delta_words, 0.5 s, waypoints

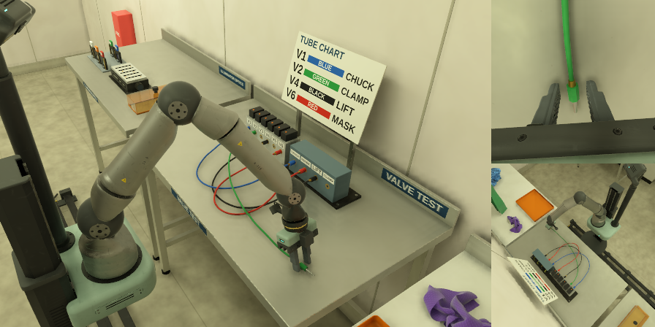R 152 890 798, 17 97 -19, 76 0 65, 33. Base. Camera 907, 0 57 82, 100 0 0

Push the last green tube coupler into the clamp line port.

R right 0 ccw 1 close 32 B500499500
